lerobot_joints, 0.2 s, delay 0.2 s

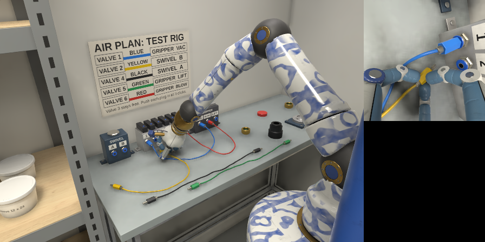R joints 0 43 27 104 93 -10 -49, 621 232 8, 51 28 -82, 76 -58 28, 11, tips 0 -16 132, 10 6 131, -12 8 133. Torso joints 519. Base. Camera -224 462 532, 85 -32 -41, -37 -93 -5
{"j1.pos": 0.3, "j2.pos": 43.5, "j3.pos": 27.4, "j4.pos": 104.0, "j5.pos": 92.7, "j6.pos": -10.4, "j7.pos": -48.9, "grip.pos": 8, "thumb_x.pos": 0.0, "thumb_y.pos": -15.8, "thumb_z.pos": 131.8, "index_x.pos": 9.9, "index_y.pos": 5.5, "index_z.pos": 130.7, "middle_x.pos": -11.8, "middle_y.pos": 7.8, "middle_z.pos": 132.6, "t1.pos": 518.9, "forward.pos": 0.0, "left.pos": 0.0, "turn_left.pos": 0.0}

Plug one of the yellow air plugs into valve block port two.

{"j1.pos": 3.7, "j2.pos": 41.8, "j3.pos": 31.8, "j4.pos": 104.3, "j5.pos": 100.1, "j6.pos": -13.0, "j7.pos": -57.5, "grip.pos": 0, "thumb_x.pos": 0.0, "thumb_y.pos": -10.8, "thumb_z.pos": 129.9, "index_x.pos": 5.7, "index_y.pos": 2.9, "index_z.pos": 128.2, "middle_x.pos": -4.5, "middle_y.pos": 3.0, "middle_z.pos": 127.6, "t1.pos": 518.9, "forward.pos": 0.1, "left.pos": 0.0, "turn_left.pos": 0.0}
